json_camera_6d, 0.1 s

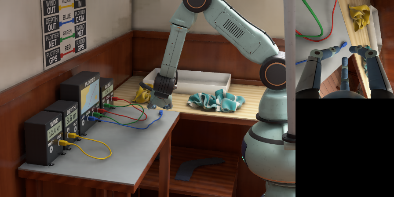R 50 22 2000, -5 31 95, 86 -47 20, 29, tips 0 -23 147, 19 11 147, -20 11 147. Base. Camera 1487, 2 -96 -29
{"arm": {"position": [0.050, 0.022, 2.000], "rotation": [-0.512, -0.824, 0.241, 0.857, -0.473, 0.204], "gripper": 0.029, "thumb": [0.000, -0.023, 0.147], "index": [0.019, 0.011, 0.147], "middle": [-0.020, 0.011, 0.147]}, "base": [0.000, 0.000, 0.000]}

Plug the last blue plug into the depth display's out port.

{"arm": {"position": [0.061, 0.026, 2.007], "rotation": [-0.505, -0.825, 0.254, 0.862, -0.470, 0.188], "gripper": 0.030, "thumb": [0.000, -0.023, 0.147], "index": [0.020, 0.011, 0.147], "middle": [-0.020, 0.012, 0.147]}, "base": [0.000, 0.000, 0.000]}
